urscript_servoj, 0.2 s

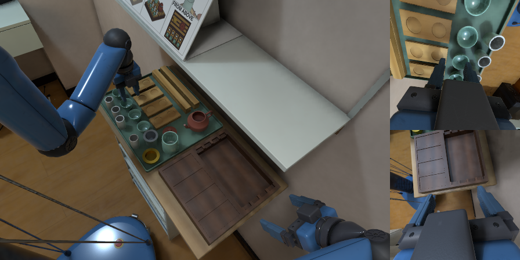R joints -2 37 61 40 -108 -100, 595 -60 165, -22 60 -76, 94 35 1, 94. L joints 53 -1 110 0 -109 -122, 288 488 80, 0 0 -100, -93 -36 0, 42. Torso joints 785. Base. Camera 314 -169 778, 19 53 -83, 96 -27 5
servoj([-0.0372, 0.6395, 1.0656, 0.6967, -1.8781, -1.7387]) # right
rq_move(0) # right
servoj([0.9190, -0.0159, 1.9166, -0.0005, -1.9043, -2.1260]) # left
rq_move(141) # left
set_torso([0.785])
set_base([0.000, 0.000, 0.0000])

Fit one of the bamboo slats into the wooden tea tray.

servoj([-0.0375, 0.6406, 1.0625, 0.6963, -1.8771, -1.7394]) # right
servoj([0.8932, 0.0142, 1.8807, -0.0006, -1.8984, -2.1005]) # left
rq_move(149) # left
